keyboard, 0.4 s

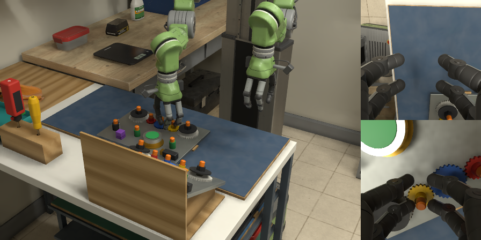R -44 739 1260, 0 100 0, -48 0 88, 14, tips 18 -15 147, 18 15 147, -18 16 147, -18 -16 147. L 230 640 1207, 0 100 0, -53 0 -85, 40, tips 19 28 147, 18 -28 147, -18 -28 146, -18 28 146. Base. Camera 793, 0 50 86, 100 1 0

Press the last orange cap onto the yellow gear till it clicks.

R> x14 thumb 0 7 0 index 0 -7 0 middle 0 -1 0 ring 0 1 0
